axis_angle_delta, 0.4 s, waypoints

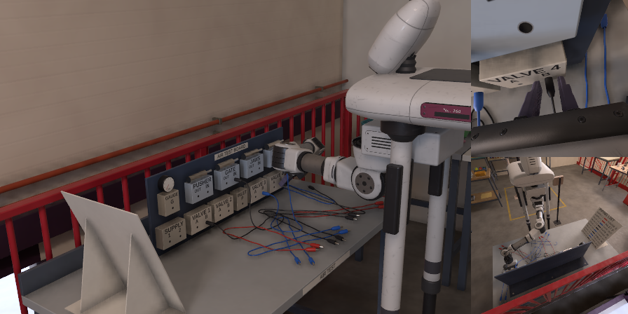R 831 -424 65, 64 0 -77, 1 -100 0, 28. Base. Camera -361 1349 824, 61 -74 -29, -78 -62 -4

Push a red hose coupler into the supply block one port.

position: -10.5 -3.0 3.0; rotation: 0.02 0.03 -1.00 22.2
base: 0.0 0.0 0.0
